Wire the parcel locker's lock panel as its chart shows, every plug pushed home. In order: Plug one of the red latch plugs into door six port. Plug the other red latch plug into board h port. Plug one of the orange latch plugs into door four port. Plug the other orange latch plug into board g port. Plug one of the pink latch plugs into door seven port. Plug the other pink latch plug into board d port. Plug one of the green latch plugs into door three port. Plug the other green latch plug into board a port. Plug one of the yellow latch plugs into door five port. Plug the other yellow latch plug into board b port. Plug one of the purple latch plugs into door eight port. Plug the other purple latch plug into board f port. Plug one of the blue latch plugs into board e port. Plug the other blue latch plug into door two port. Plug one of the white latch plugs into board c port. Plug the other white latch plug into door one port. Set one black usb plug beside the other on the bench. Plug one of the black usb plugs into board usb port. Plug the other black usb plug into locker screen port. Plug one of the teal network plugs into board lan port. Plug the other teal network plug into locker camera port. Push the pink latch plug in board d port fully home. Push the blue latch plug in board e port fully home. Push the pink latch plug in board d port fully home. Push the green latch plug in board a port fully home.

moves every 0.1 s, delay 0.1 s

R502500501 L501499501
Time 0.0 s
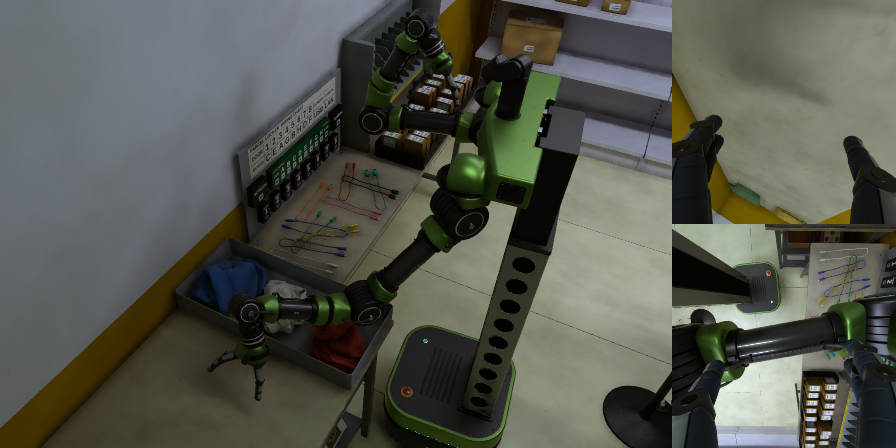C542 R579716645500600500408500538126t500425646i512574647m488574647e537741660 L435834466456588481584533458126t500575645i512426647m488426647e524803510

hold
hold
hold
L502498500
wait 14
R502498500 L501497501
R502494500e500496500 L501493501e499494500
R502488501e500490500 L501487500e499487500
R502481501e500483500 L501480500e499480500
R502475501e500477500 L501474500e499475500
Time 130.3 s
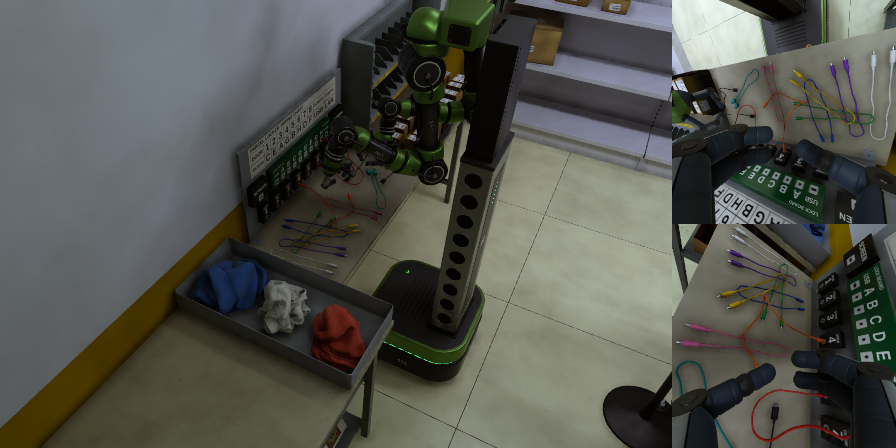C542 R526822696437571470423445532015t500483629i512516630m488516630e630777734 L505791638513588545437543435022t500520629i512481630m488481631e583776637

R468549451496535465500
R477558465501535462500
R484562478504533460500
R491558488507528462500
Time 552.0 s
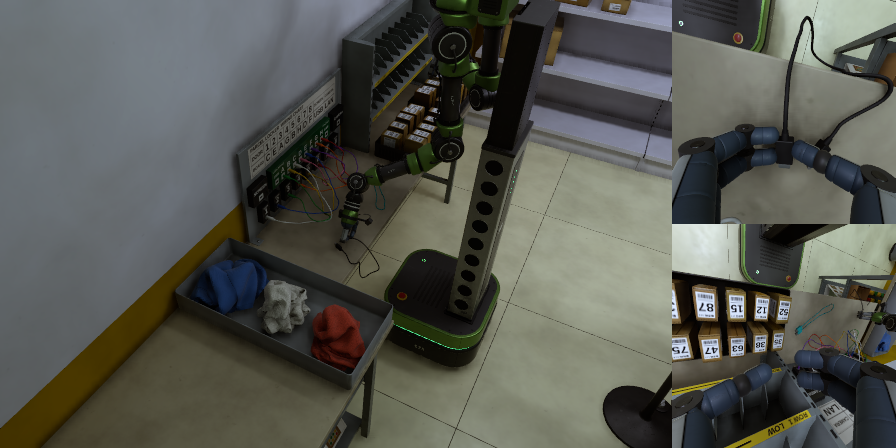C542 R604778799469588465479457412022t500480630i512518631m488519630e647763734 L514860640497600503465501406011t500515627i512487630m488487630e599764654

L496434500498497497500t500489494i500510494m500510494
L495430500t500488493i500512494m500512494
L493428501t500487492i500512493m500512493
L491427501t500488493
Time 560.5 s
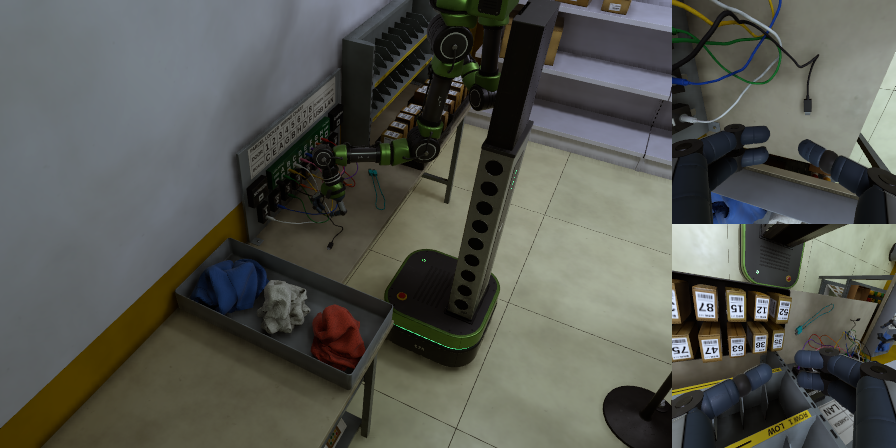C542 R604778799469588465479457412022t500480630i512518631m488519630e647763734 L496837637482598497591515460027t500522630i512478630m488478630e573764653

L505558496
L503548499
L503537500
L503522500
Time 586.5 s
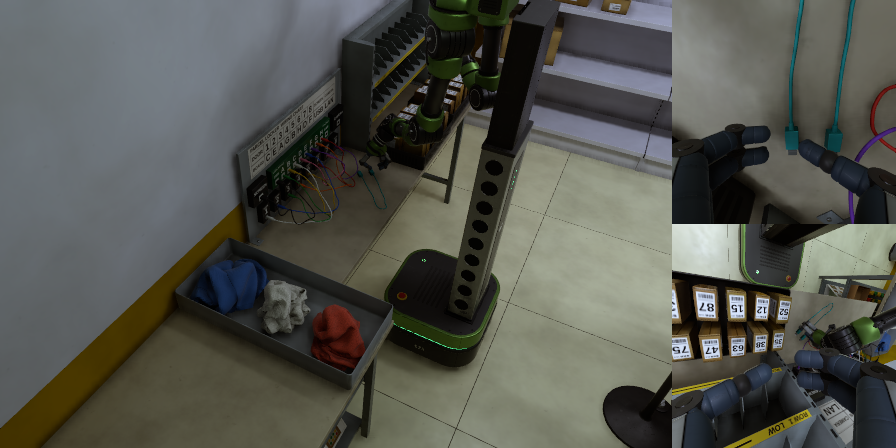C542 R604778800469588465479457412022t500480630i512518631m488519630e647763734 L545860749502600509402504482027t500523630i512479631m488479631e581763674

hold
hold
hold
hold
L499508499501494500500
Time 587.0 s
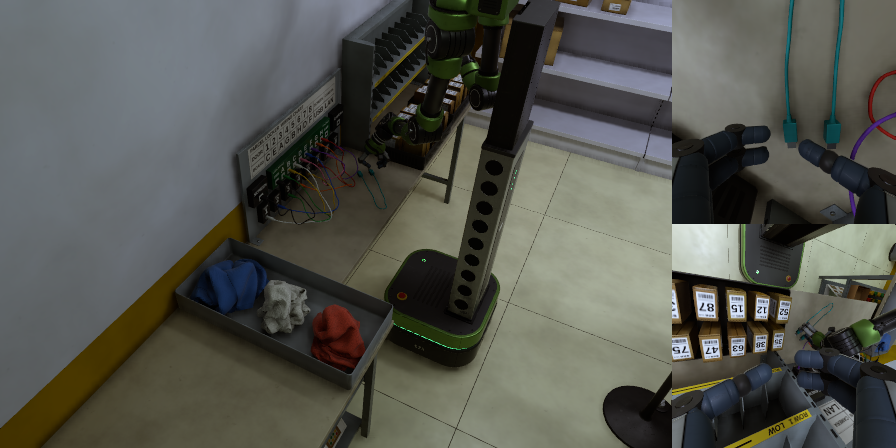C542 R604778799469588465479457412022t500480630i512518631m488519630e647763734 L545859750502600509402504483027t500523630i512479631m488479631e581763674

L497516500501487500500
L496522500501484500500
L496523500500485501500
L497520499500490501500
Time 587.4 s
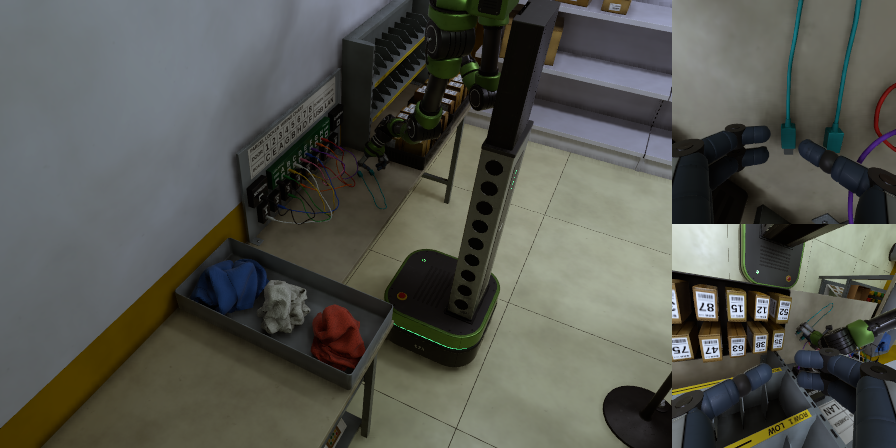C542 R604778800469588465479457412022t500480630i512518631m488519630e647763734 L544865750501599510404504471027t500523630i512479631m488479631e579761681

L499516499
L500511498
L501507499
L501506498t500496501i500505500m500505500
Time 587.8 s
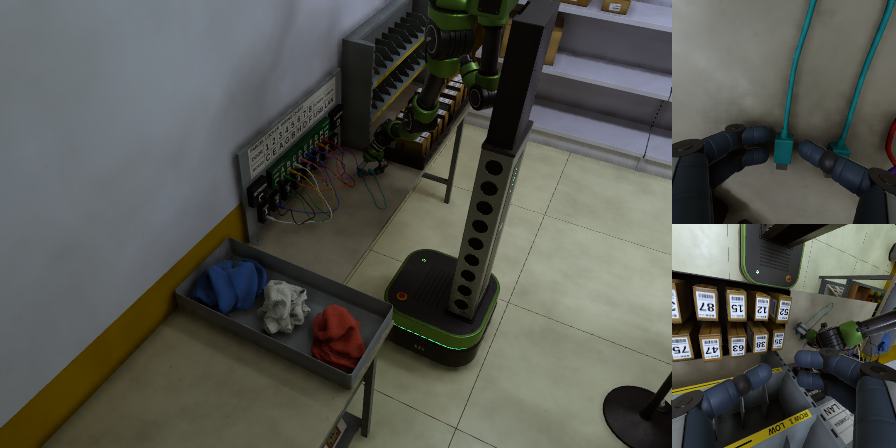C542 R604778799469588465479457412022t500480630i512518631m488519630e647763734 L543869750499599510407503464026t500522628i512479631m488479631e578759686

L501506498500500499500t500497501
Lm500505500
Lt500497502i500505501m500505500
Li500504501m500505500
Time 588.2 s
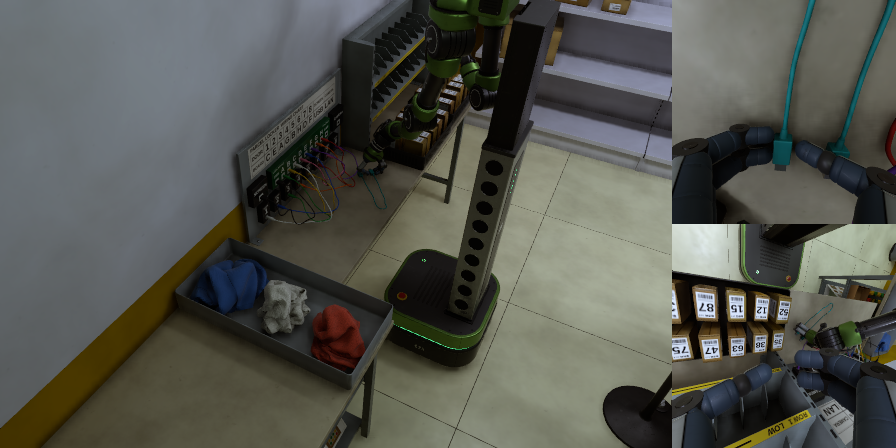C542 R604778799469588465479457412022t500480630i512518631m488519630e647763734 L543869750499600510407503464019t500519627i512483630m488483631e578759687

Li500504501m500505500
Lt500502502i500500501m500501500
Lt500497500i500503499m500504498
Lt500492497i500506497m500507496
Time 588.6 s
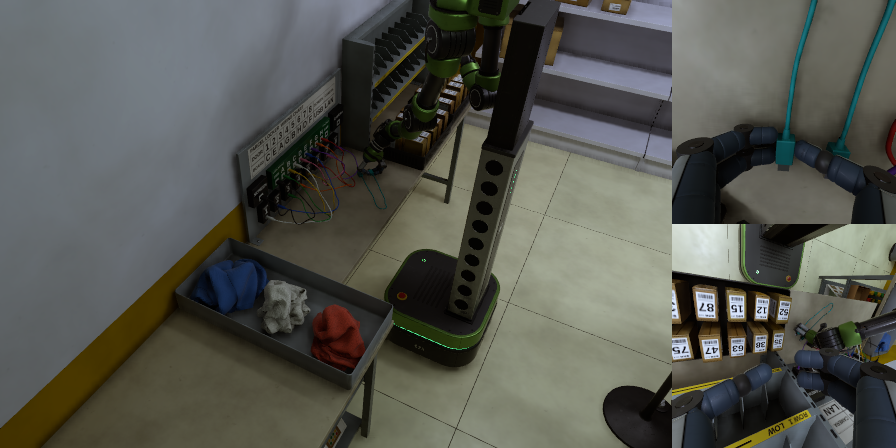C542 R605778799469588465479457412022t500480630i512518631m488519630e647763734 L543869750499600510407503464014t500518628i512486630m488486631e578759687

L502505498t500489495i500509496m500510495
L502504498m500509495
L501501499
L501499500
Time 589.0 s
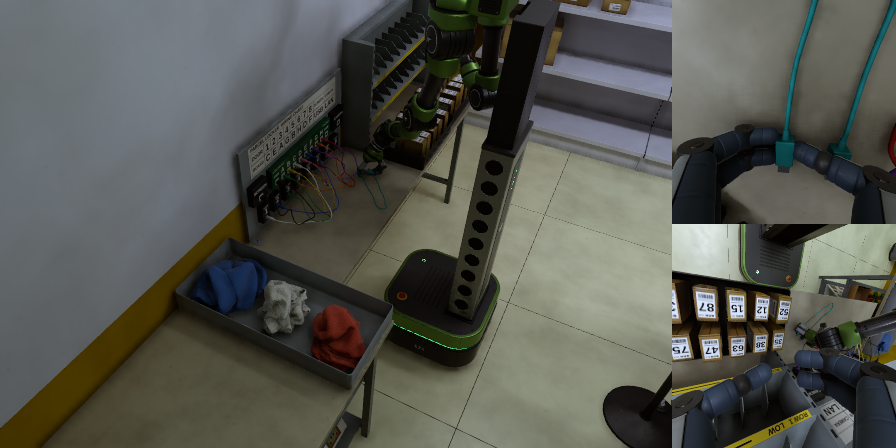C542 R604778799469588465479457412022t500480630i512518631m488519630e647763734 L543870750500600510407503464011t500516626i512487629m488488630e577759687

L501498500
L501495500
L501492499
L501491499t500494498i500506498m500506497
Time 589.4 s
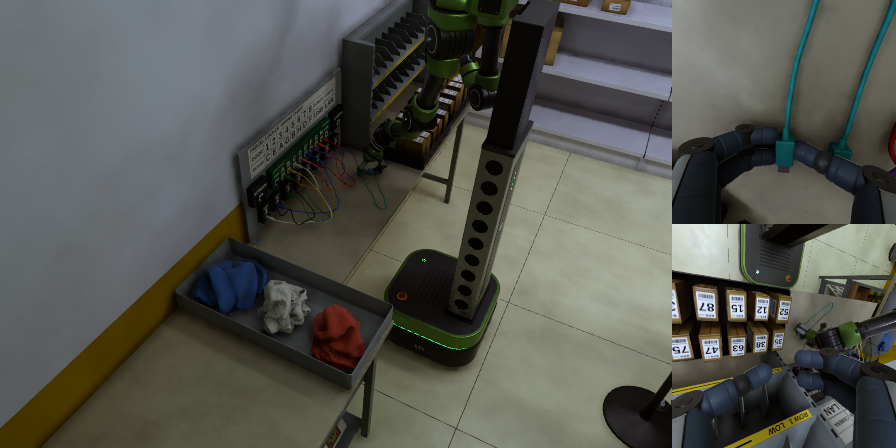C542 R604778800469588465479457412022t500480630i512518631m488519630e647763734 L543869750500600510407503464011t500516627i512487630m488488630e578759686

hold
hold
L500498499
hold
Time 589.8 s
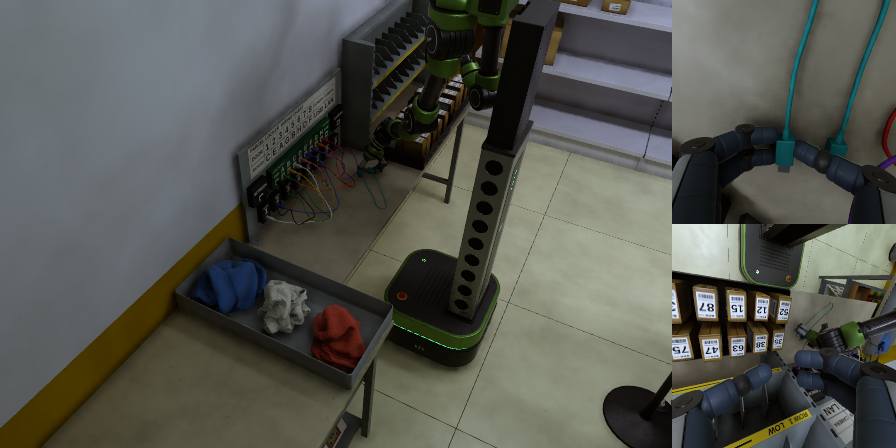C542 R604778799469588465479457412022t500480630i512518631m488519630e647763734 L543867750500600510407504464012t500516628i512487630m488487630e578760684

hold
L499492499502499496500t500492496i500507496m500507496
L499483497505498492500t500491495m500508496
L499470492510499486500t500490495i500508496
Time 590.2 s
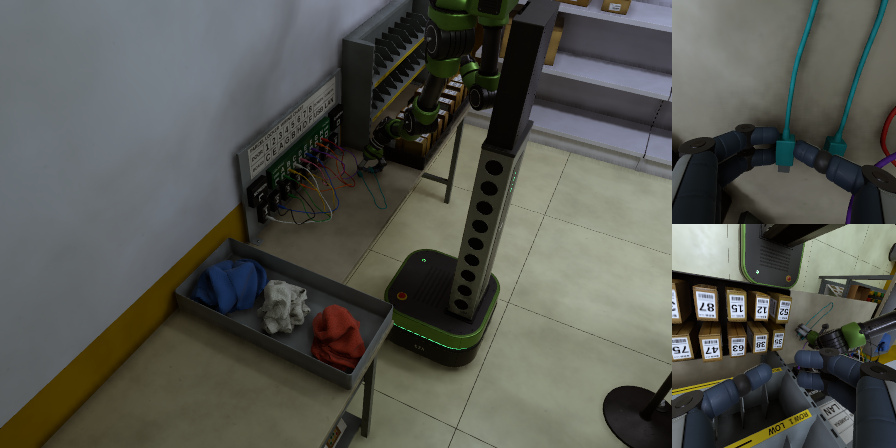C542 R604778800469588465479457412022t500480630i512518631m488519630e647763734 L543864750505599513408510463012t500516627i512487630m488487630e578761681

L501460486515500481500
L503450479521503477500m500509495
L504443475527505477500t500489494i500510495m500511494
L503438473529506483500t500487493i500511494m500512494
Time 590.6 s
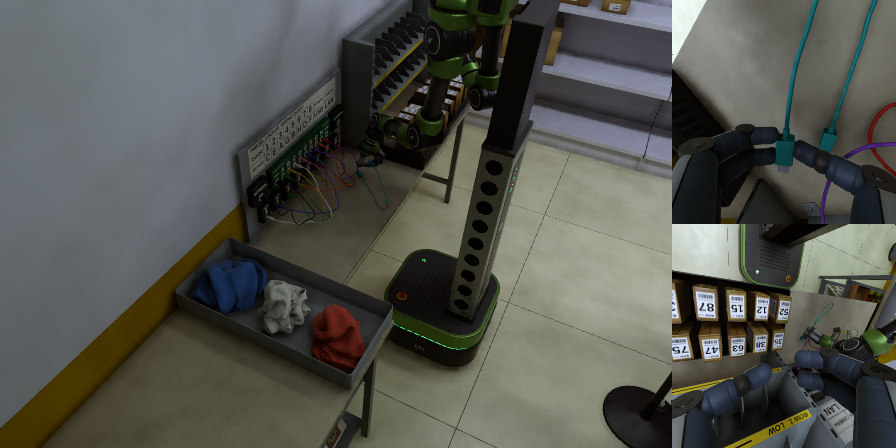C542 R604778799469588465479457412022t500480630i512518631m488519630e647763734 L544851745527591531412536469011t500515627i512487630m488487630e583765661

L501435473528507489500t500487492i500512494m500512493
L501435472523508495500
L501436471517508498500
L501437470513509500500
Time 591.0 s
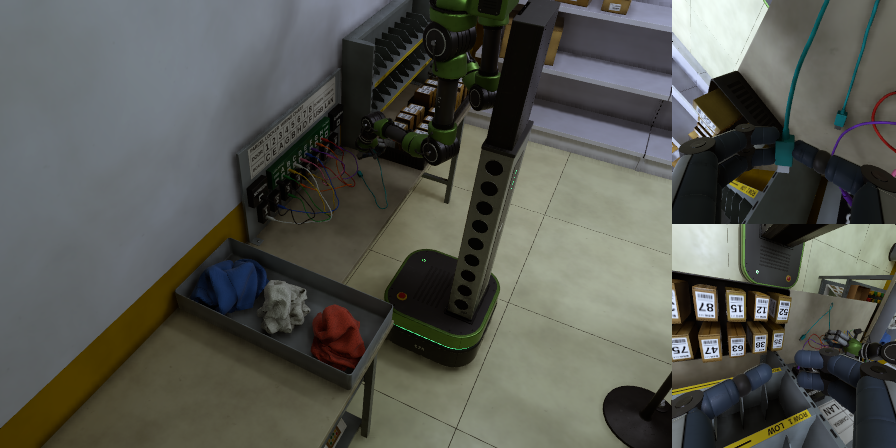C542 R604778799469588465479457412022t500480630i512518631m488519630e647763734 L544829737538577551414550488011t500515627i512487630m488488630e594764645

L500438470510509501500
L498438469509509501500
L496439468509509501500
L495440465509508500500
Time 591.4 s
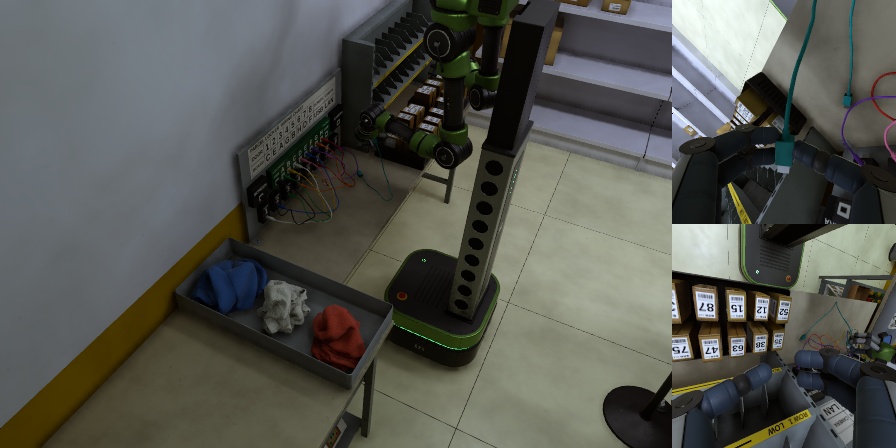C542 R604778799469588465479457412022t500480630i512518631m488519630e647763734 L544809727542572556413549502011t500515627i512487630m488488630e603763641

L495442463509508498500
L495443461509509496500
L493444460509510495500
L489445460509510495500
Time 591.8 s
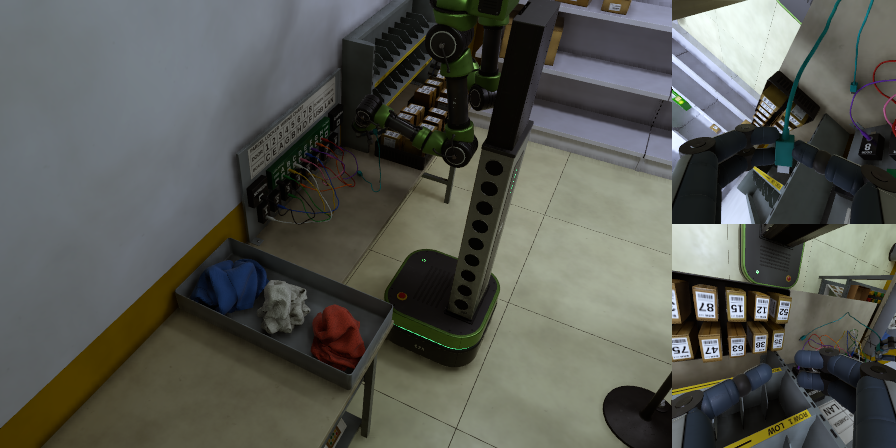C542 R604778799469588465479457412022t500480630i512518631m488519630e647763734 L542790715549565559415551515011t500515627i512487630m488487630e607762645

L485446460509509497500
L481448459512506503500
L479449457515503508500
L479450456517499513500
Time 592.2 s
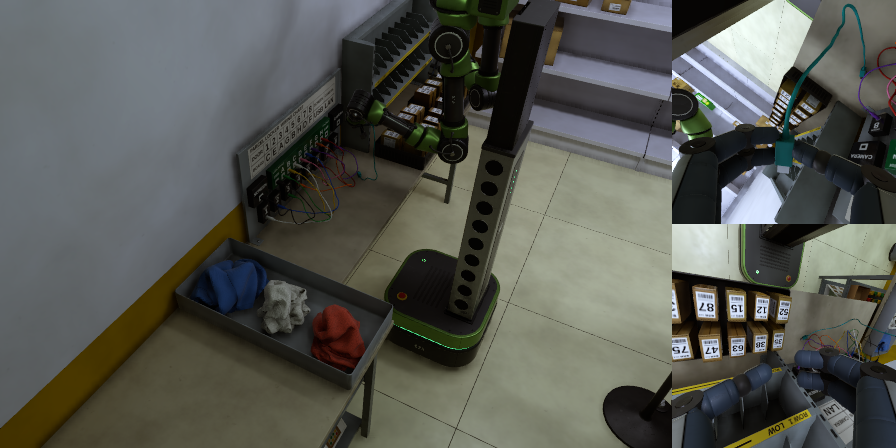C542 R604778799469588465479457412022t500480630i512518631m488519630e647763734 L536772702552557563416546528011t500515627i512487630m488487630e602764652

L479451454518497518500
L479452454517498524500
L479453455516498528500t500488494i500512493m500513493
L480459460515494525500
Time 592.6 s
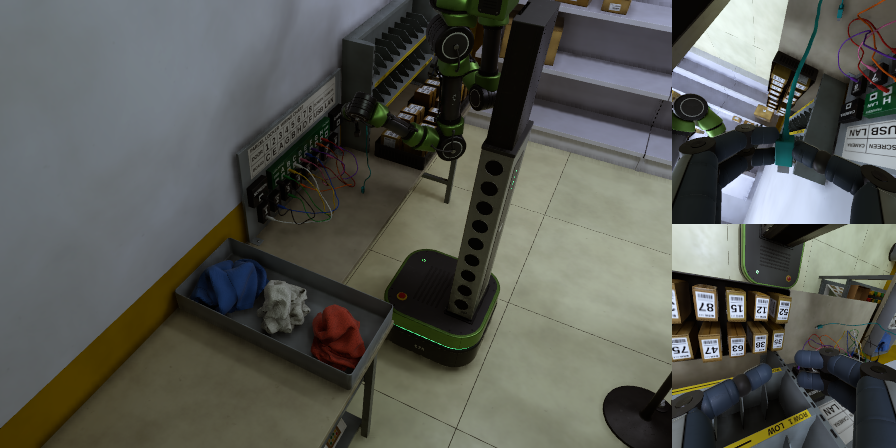C542 R604778799469588465479457412022t500480630i512518631m488519630e647763734 L529756687537555575407518532011t500515627i512487630m488488630e598764657

L483466466515488517500
L488475474514485509500
L493483483512486503500
L497491491508490500500
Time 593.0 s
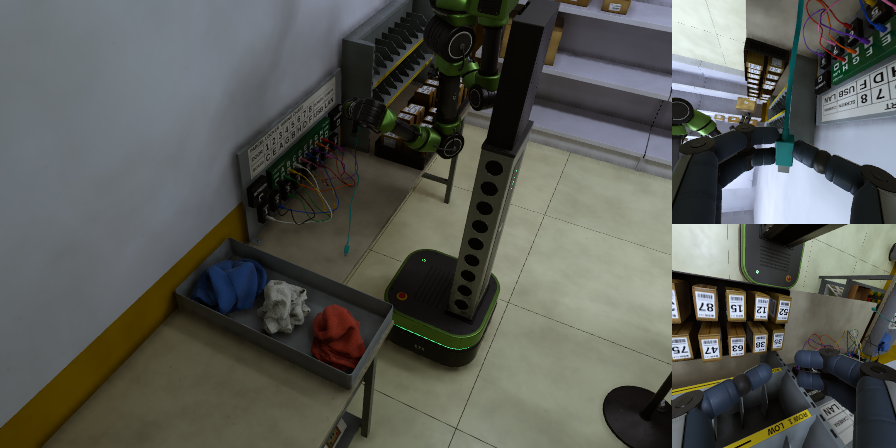C542 R604778799469588465479457412022t500480630i512518631m488519630e647763734 L524746678517547587402500520011t500515627i512487630m488488631e598764660

L499496496t500489495i500511494m500511493
Lt500492497i500508496m500509495
hold
hold
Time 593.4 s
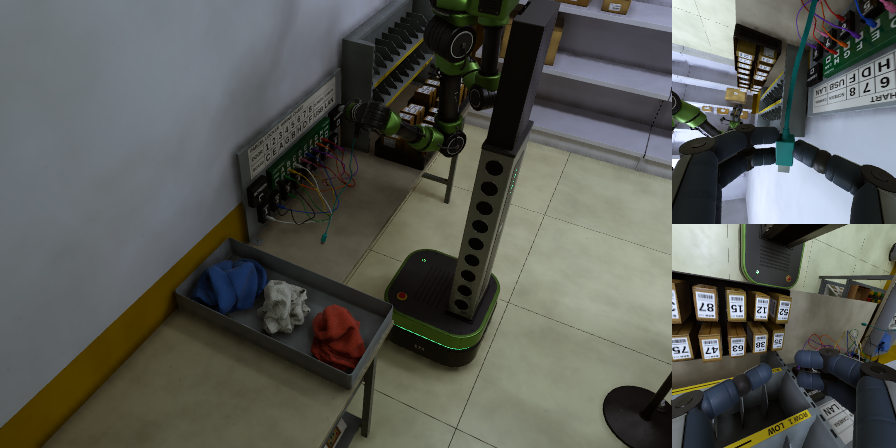C542 R604778799469588465479457412022t500480630i512518631m488519630e647763734 L523745677513543589401500515011t500516628i512487630m488488631e599764661

hold
hold
hold
hold
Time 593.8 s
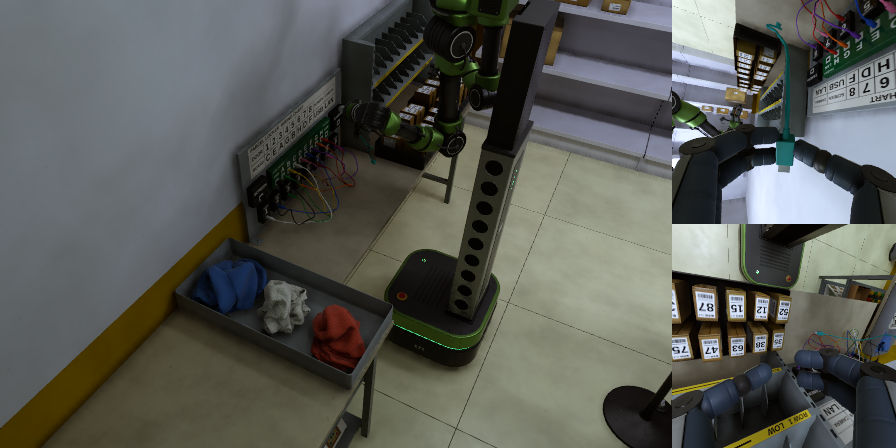C542 R604778799469588465479457412022t500480630i512518631m488519630e647763734 L523745677513543589401500515011t500516628i512487630m488488631e599764661

hold
hold
hold
hold
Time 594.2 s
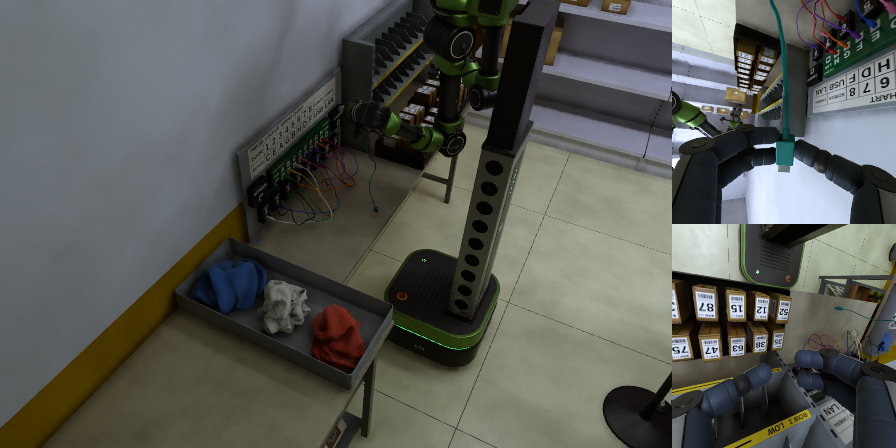C542 R604778799469588465479457412022t500480630i512518631m488519630e647763734 L523745677513543589401500515011t500516628i512487630m488488631e599764661

hold
hold
hold
hold
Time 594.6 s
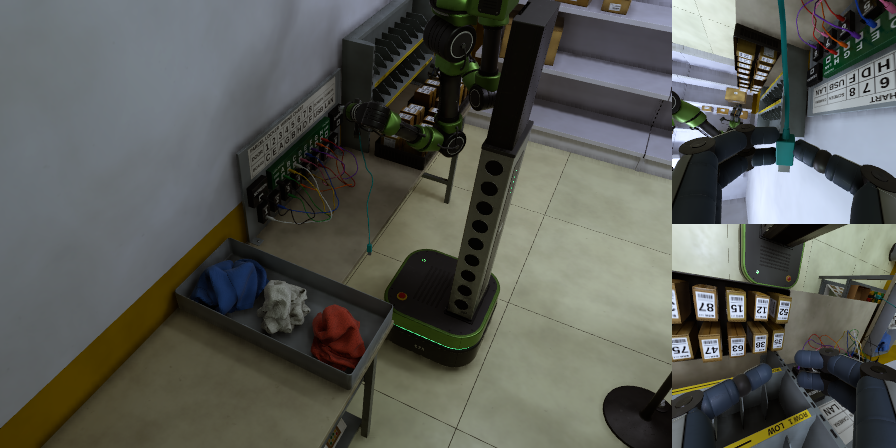C542 R604778799469588465479457412022t500480630i512518631m488519630e647763734 L523745677513543589401500515011t500516628i512487630m488488631e599764661

hold
hold
hold
hold
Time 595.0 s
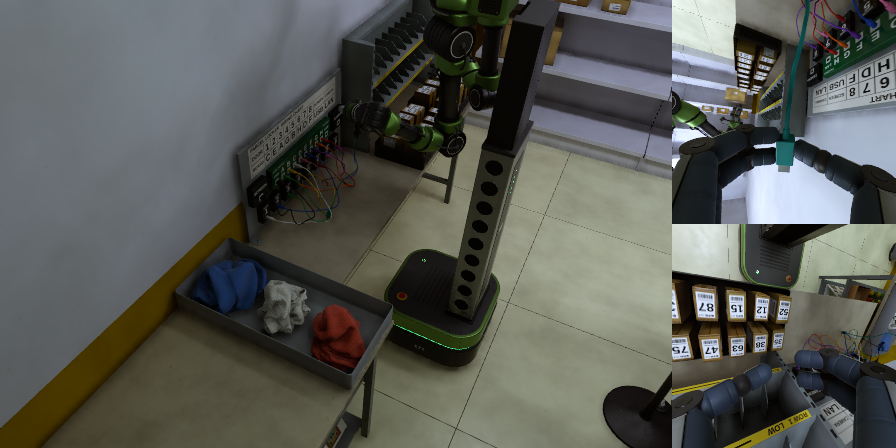C542 R604778799469588465479457412022t500480630i512518631m488519630e647763734 L523745677513543589401500515011t500516628i512487630m488488631e599764661

hold
hold
hold
hold
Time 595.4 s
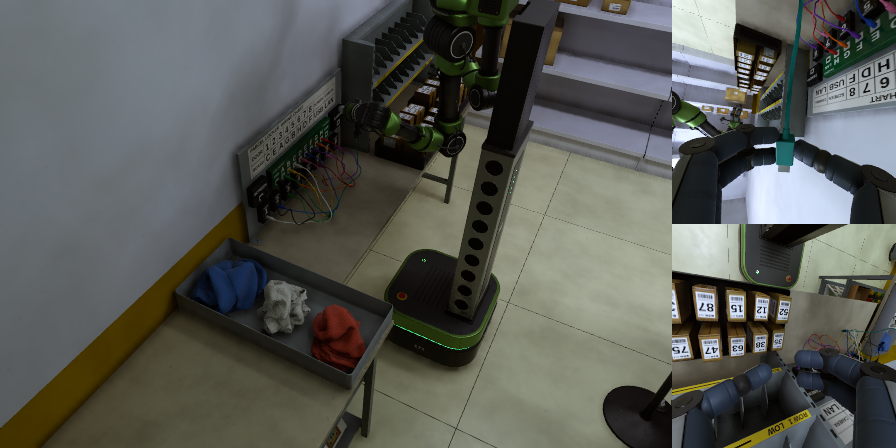C542 R604778799469588465479457412022t500480630i512518631m488519630e647763734 L523745677513543589401500515011t500516628i512487630m488488631e599764661

hold
hold
hold
hold
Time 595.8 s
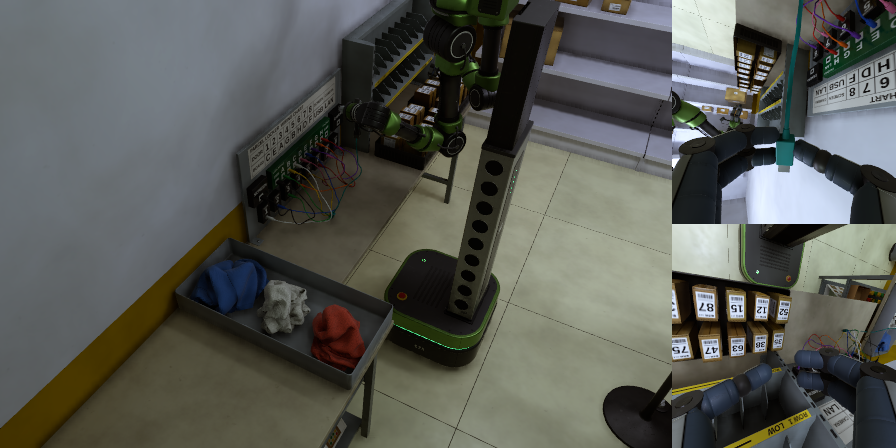C542 R604778799469588465479457412022t500480630i512518631m488519630e647763734 L523745677513543589401500515011t500516628i512487630m488488631e599764661

hold
hold
hold
B498497500
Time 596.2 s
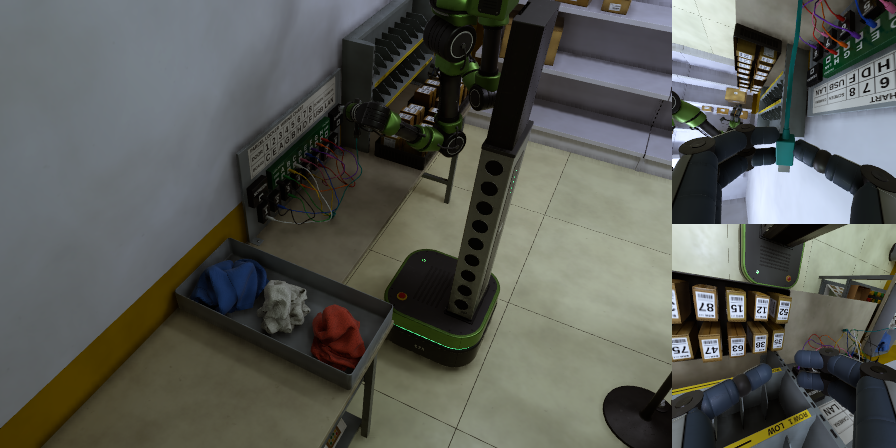C542 R604778799469588465479457412022t500480630i512518631m488519630e647763734 L523745677513543589401500515011t500516628i512487630m488488631e599764661

B490487500
B481475501
B473465501
B469459501
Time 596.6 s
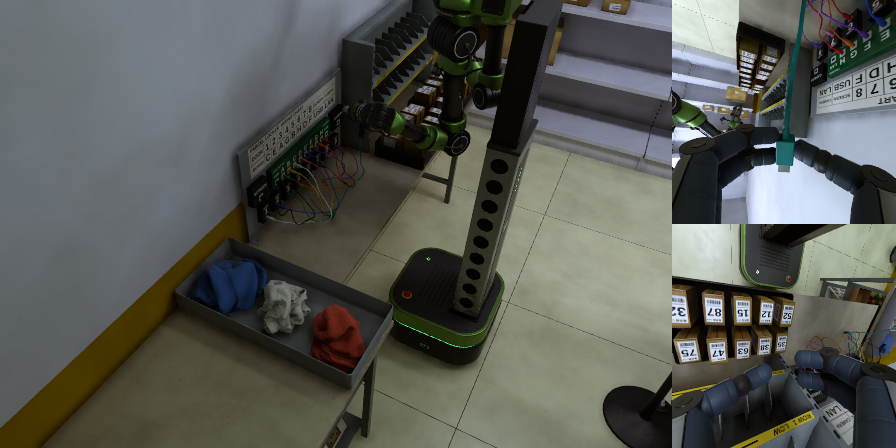C542 R614777803469588465479458412022t500480630i512518631m488519630e657763739 L532746681514543589401500515011t500516628i512487630m488488631e610764666

B469459500
L501499500 B474466500
B482477500
Lt500491495 B492490501
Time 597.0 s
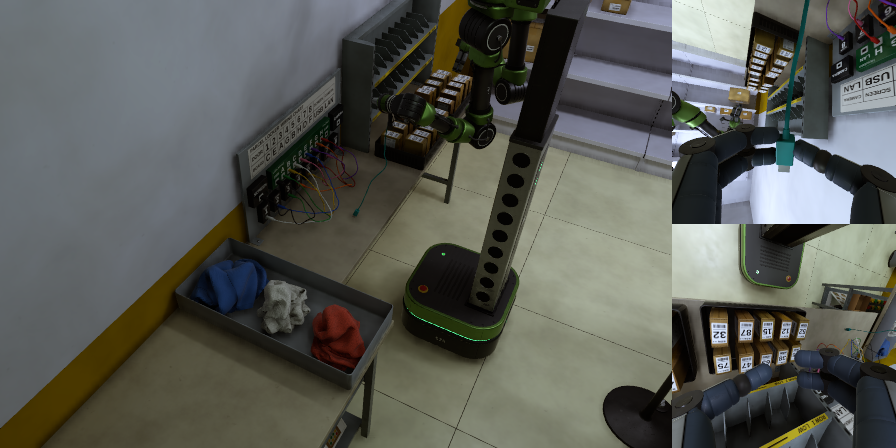C542 R635778813468588464480457412022t500480630i512518631m488519630e675763747 L554744691513544589401499515011t500516628i512487630m488488631e627764673

hold
hold
hold
hold
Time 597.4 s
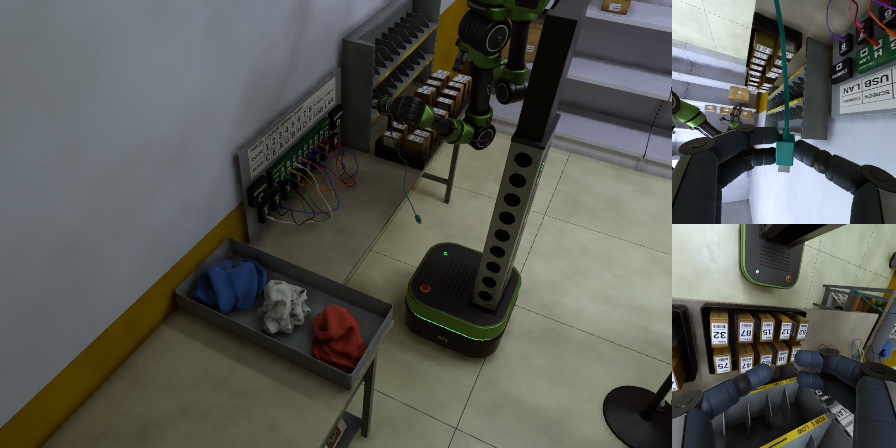C542 R631777811469588465479458412022t500480630i512518631m488519630e675763747 L550746688513543589401500515011t500516628i512487630m488488631e627764673

hold
hold
hold
hold
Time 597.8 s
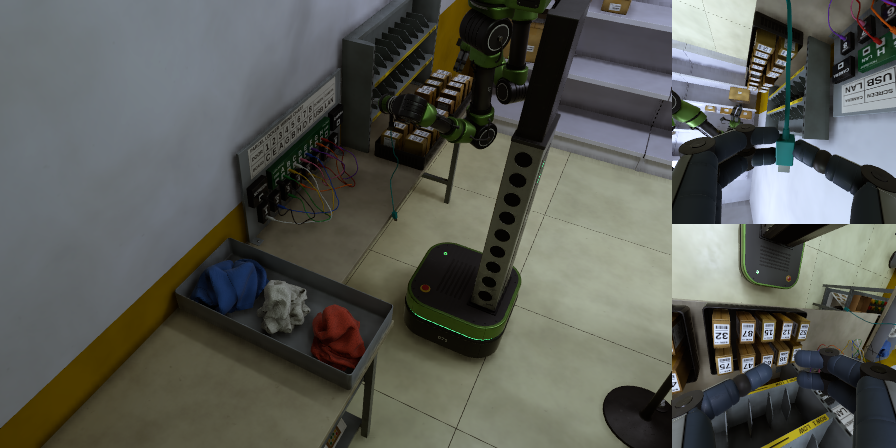C542 R633778812468588465480457412022t500480630i512518631m488519630e675763747 L553745690513543589401500515011t500516628i512487630m488488631e627764673

hold
hold
hold
hold
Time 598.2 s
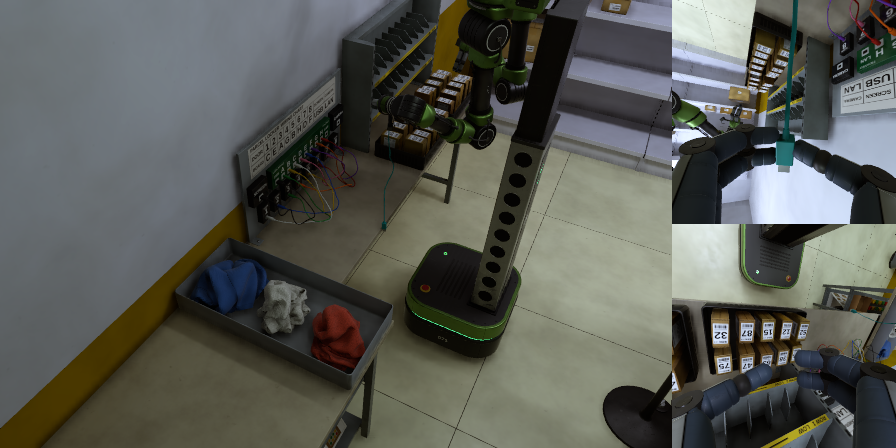C542 R632778812469588465479457412022t500480630i512518631m488519630e675763747 L551746689513543589401500515011t500516628i512487630m488488631e627764673

hold
hold
hold
hold
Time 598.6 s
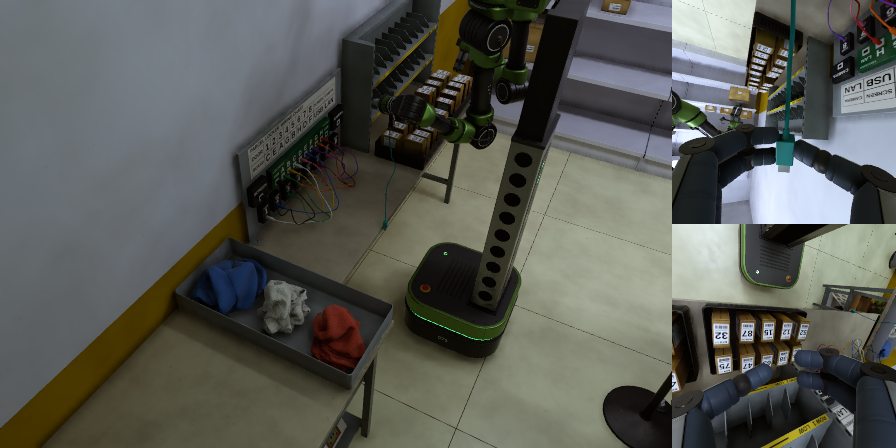C542 R633778812469588465479457412022t500480630i512518631m488519630e675763747 L552745689513543589401500515011t500516628i512487630m488488631e627764673

hold
hold
hold
hold
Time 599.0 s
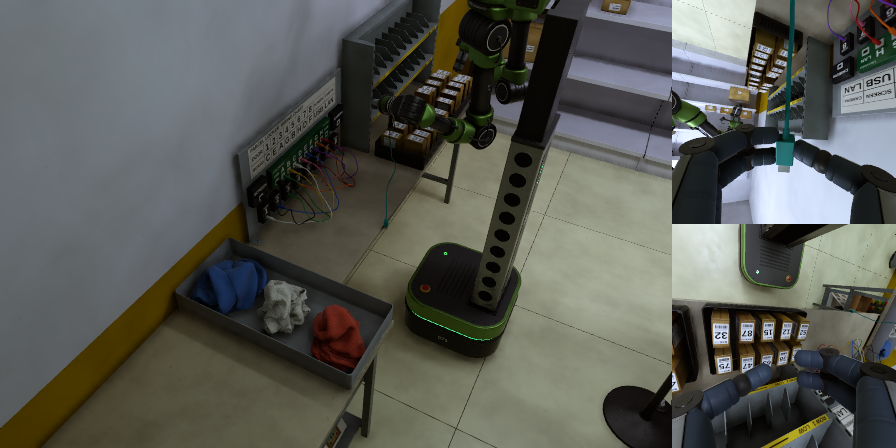C542 R632778812469588465479457412022t500480630i512518631m488519630e675763747 L552745689513543589401500515011t500516628i512487630m488488631e627764673

hold
hold
hold
hold
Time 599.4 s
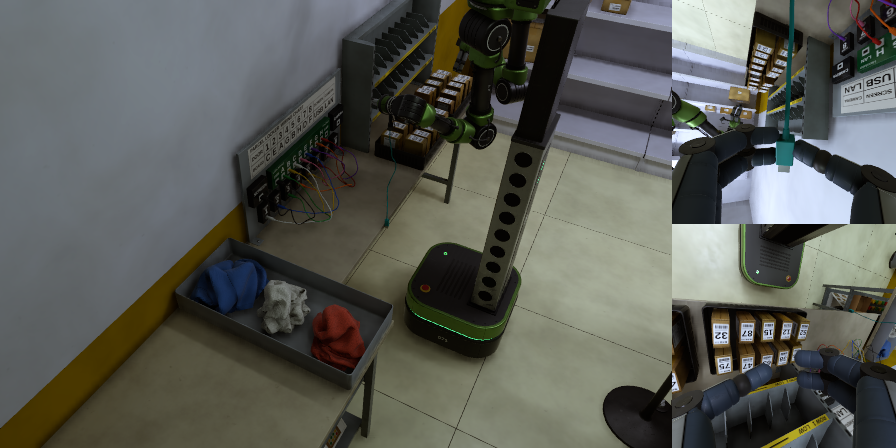C542 R632778812469588465479457412022t500480630i512518631m488519630e675763747 L552745689513543589401500515011t500516628i512487630m488488631e627764673

hold
hold
hold
hold
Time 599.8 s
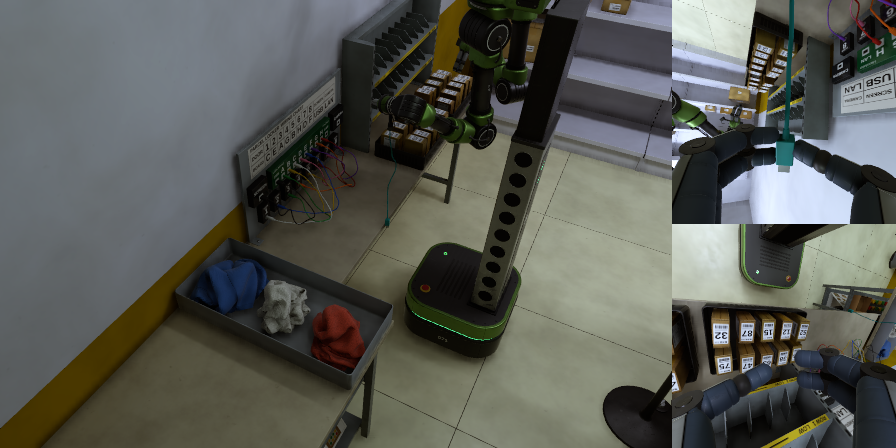C542 R633778812469588465479457412022t500480630i512518631m488519630e675763747 L552745689513543589401500515011t500516628i512487630m488488631e627764673

hold
hold
hold
hold
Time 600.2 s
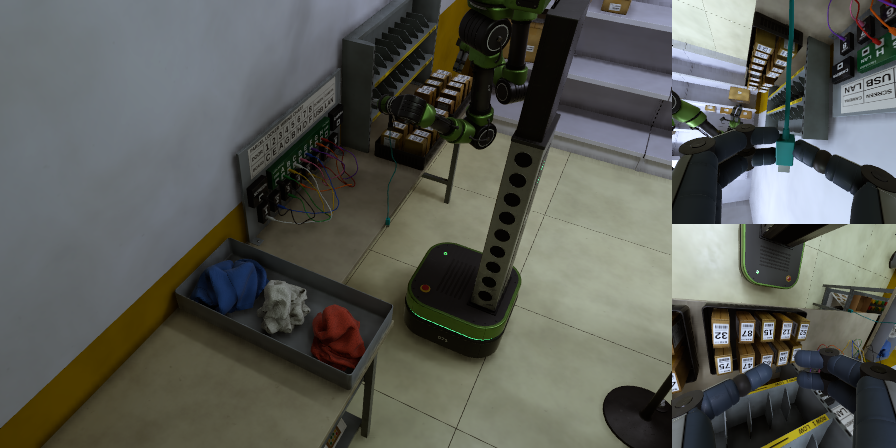C542 R632778812469588465479457412022t500480630i512518631m488519630e675763747 L552745689513543589401500515011t500516628i512487630m488488631e627764673

hold
hold
hold
hold
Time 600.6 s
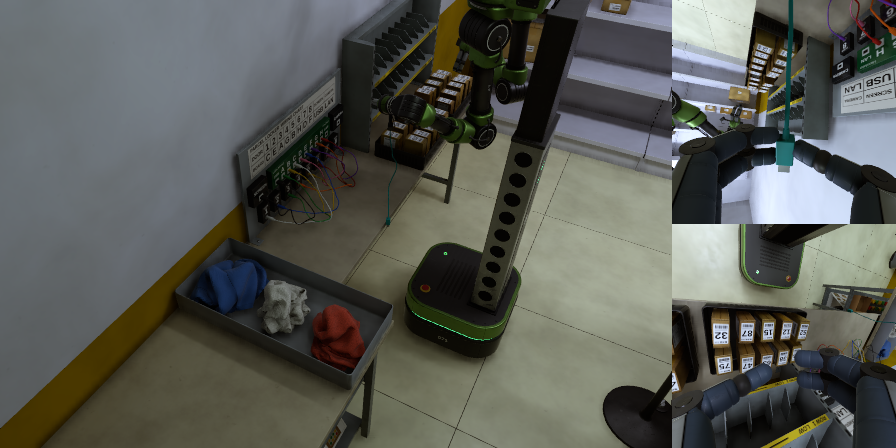C542 R633778812469588465479457412022t500480630i512518631m488519630e675763747 L552745689513543589401500515011t500516628i512487630m488488631e627764673

hold
hold
hold
hold
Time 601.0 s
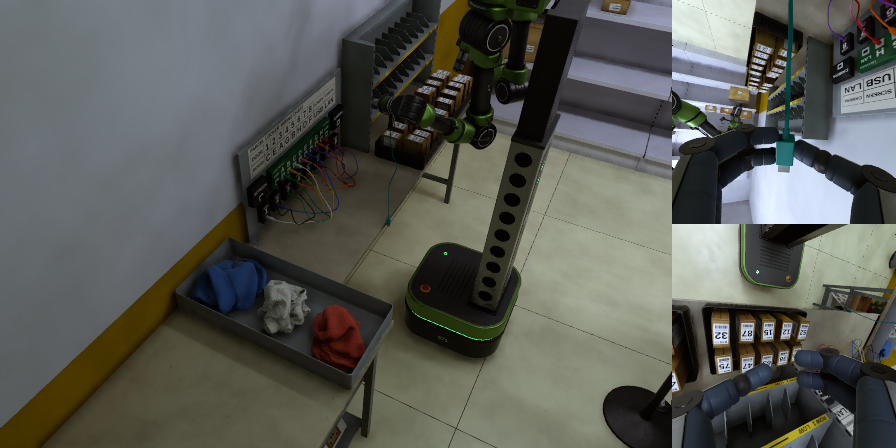C542 R633778812469588465479457412022t500480630i512518631m488519630e675763747 L552745689513543589401500515011t500516628i512487630m488488631e627764673

hold
hold
hold
hold
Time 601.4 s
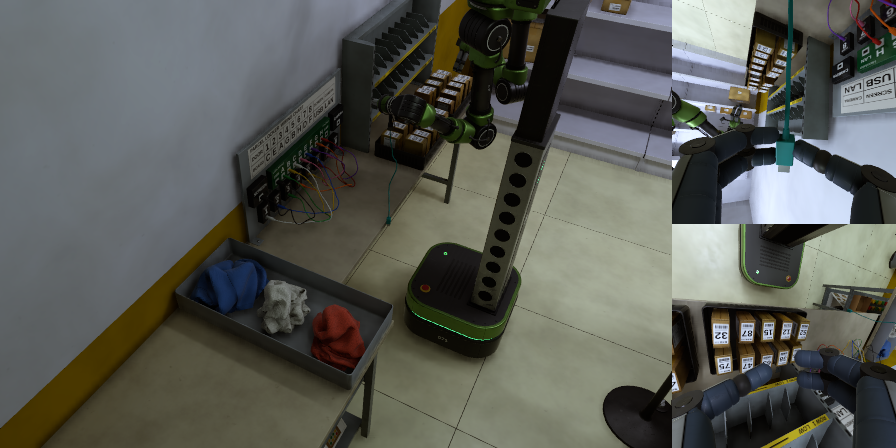C542 R633778812469588465479457412022t500480630i512518631m488519630e675763747 L552745689513543589401500515011t500516628i512487630m488488631e627764673

hold
hold
hold
hold
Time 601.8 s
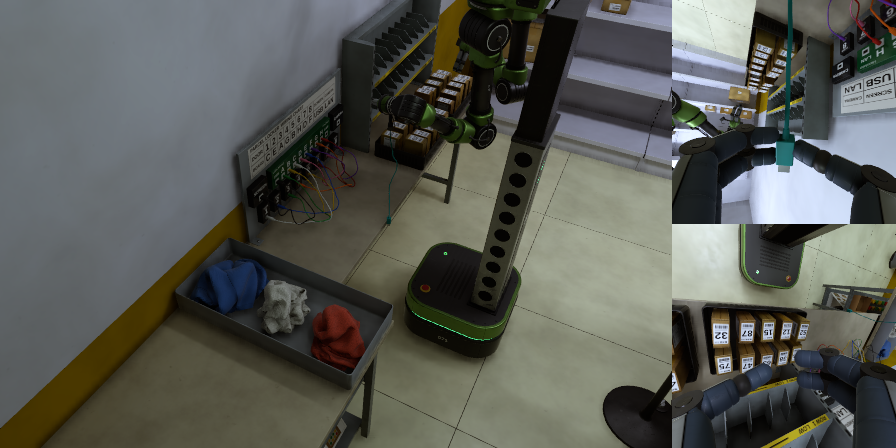C542 R633778812469588465479457412022t500480630i512518631m488519630e675763747 L552745689513543589401500515011t500516628i512487630m488488631e627764673

hold
hold
hold
hold
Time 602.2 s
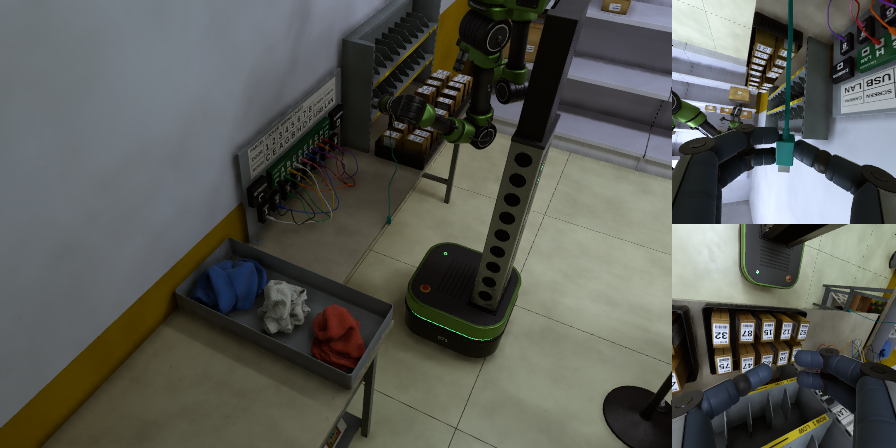C542 R633778812469588465479457412022t500480630i512518631m488519630e675763747 L552745689513543589401500515011t500516628i512487630m488488631e627764673

hold
hold
hold
hold
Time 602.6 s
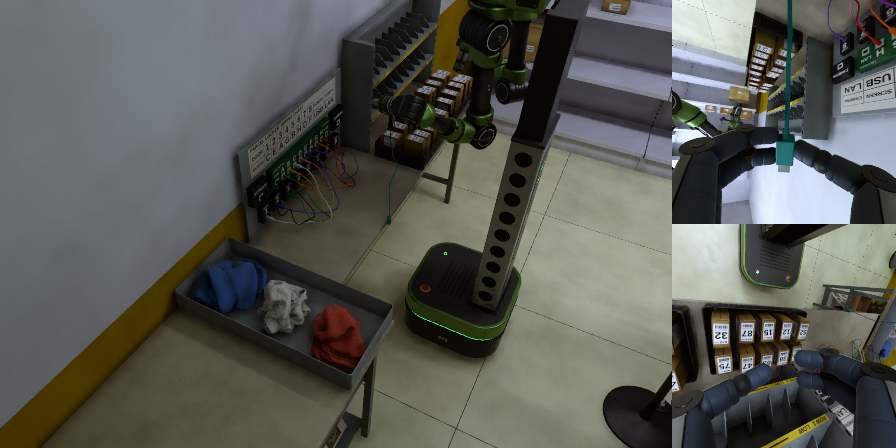C542 R633778812469588465479457412022t500480630i512518631m488519630e675763747 L552745689513543589401500515011t500516628i512487630m488488631e627764673

hold
hold
L501495499
L501491498
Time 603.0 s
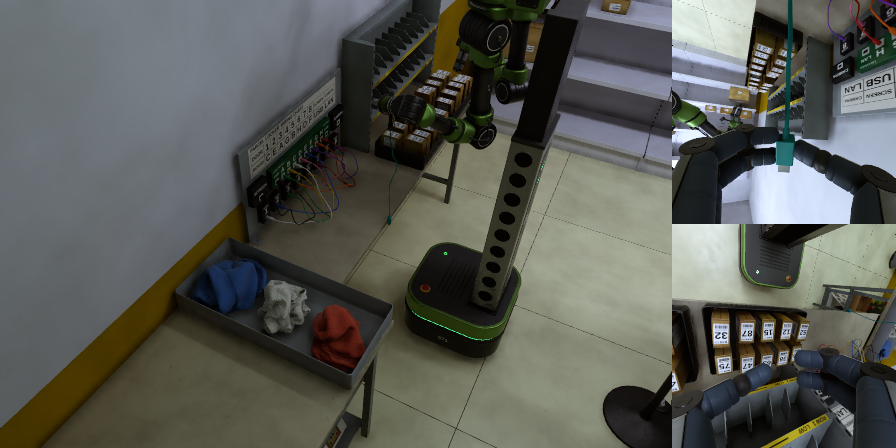C542 R633778812469588465479457412022t500480630i512518631m488519630e675763747 L552745689513543589401500515011t500516628i512487630m488488631e627764673

L500487498
L499486498
L497487499
L495490500
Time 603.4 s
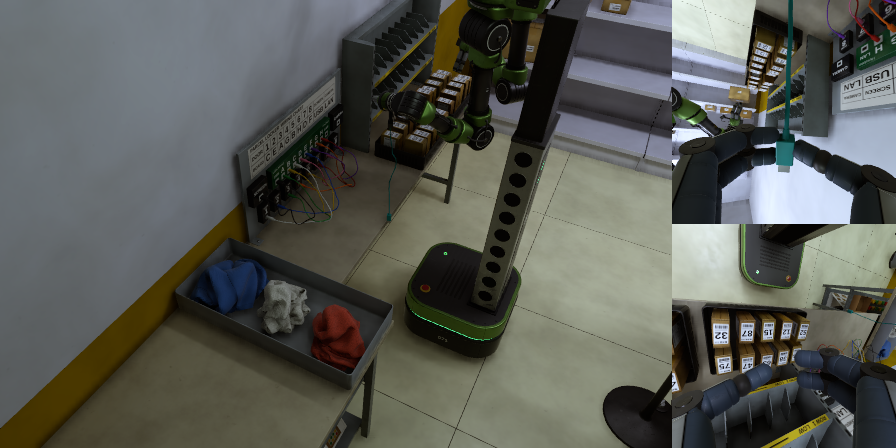C542 R633778812469588465479457412022t500480630i512518631m488519630e675763747 L551741689513543589401500515011t500516628i512487630m488488631e624765671

L491494502
L487497503t500491495i500507497
L484501504
L481504505
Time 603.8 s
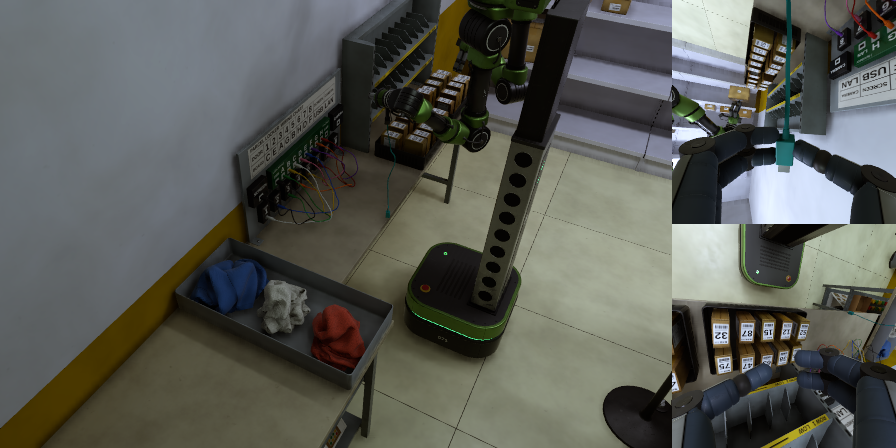C542 R633778812469588465479457412022t500480630i512518631m488519630e675763747 L547740690513543589401500515011t500516628i512487631m488488631e620765669

L480506506
L480508507
L482508507
L485508507
